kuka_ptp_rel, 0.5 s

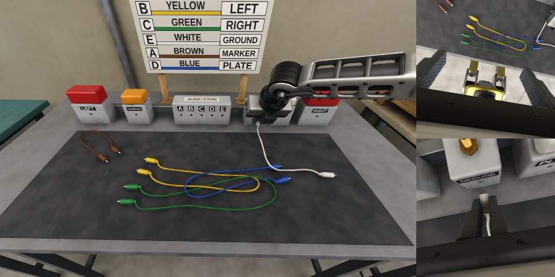R joints 103 36 -114 96 -110 59 69, 570 -163 52, 51 0 -86, -1 -100 0, 12. L joints 146 9 -118 50 -38 115 -142, 431 107 430, 0 0 -100, 0 -100 0, 110. Torso joints 349. Base. Head 0 43. Camera 123 0 386, 73 0 -68, 0 -100 0

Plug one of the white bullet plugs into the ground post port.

R: PTP_REL {A1 -0.32, A2 -0.63, A3 0.32, A4 -1.85, A5 1.21, A6 -0.47, A7 -2.23}
R: GRIP(0.0)
